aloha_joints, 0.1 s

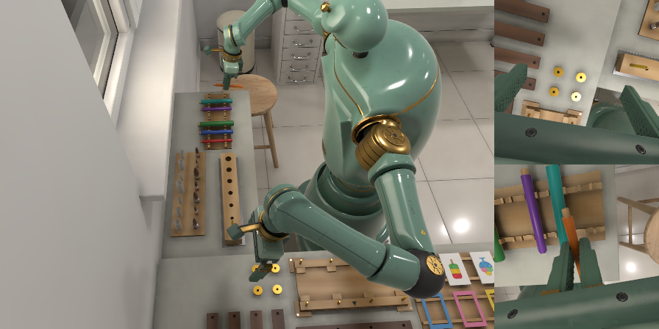R joints 89 70 -82 122 102 -91 -103, 482 -296 821, 20 9 -98, 7 -99 -7, 9. L joints 121 91 -85 120 -126 113 -8, 445 443 983, 31 0 -95, 1 -100 0, 110. Torso joints 201. Base. Camera 483 788 1809, -4 -58 -81, -100 7 0
[2.112, 1.596, -1.492, 2.092, -2.193, 1.974, -0.145, 1.00, 1.549, 1.213, -1.434, 2.132, 1.782, -1.583, -1.802, 0.08, 0.201, 0.000, 0.000, 0.000]

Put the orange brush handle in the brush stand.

[2.112, 1.594, -1.492, 2.092, -2.194, 1.974, -0.145, 1.00, 1.511, 1.220, -1.405, 2.292, 1.613, -1.477, -1.733, 0.00, 0.201, 0.000, 0.000, 0.000]
